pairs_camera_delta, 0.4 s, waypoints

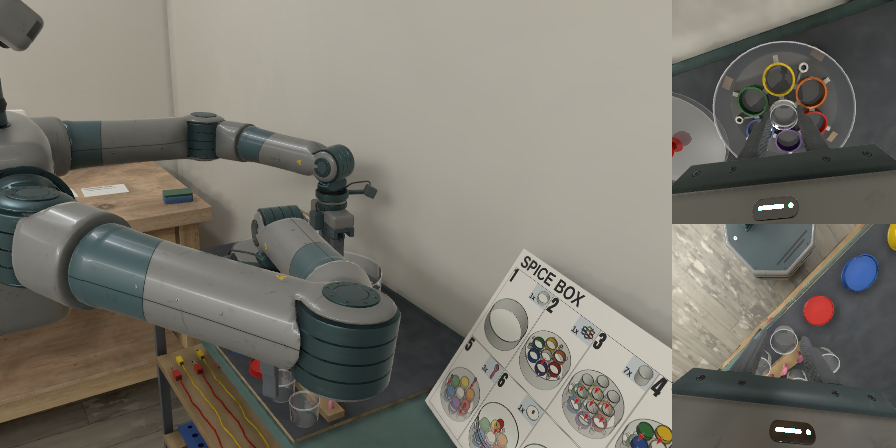R -90 251 1029, -2 94 35, 36 -32 88, 62. L -13 118 1374, -2 94 35, 40 33 -85, 46. Base. Camera 646, 2 -94 -35

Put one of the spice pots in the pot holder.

R: position x=+0 y=+0 z=+0 rotation rx=+0.1 ry=+0.0 rz=+0.0 grip=-26 | L: position x=+0 y=+1 z=+0 grip=+15 | base forward=+0 left=+0 turn_left=+0.0
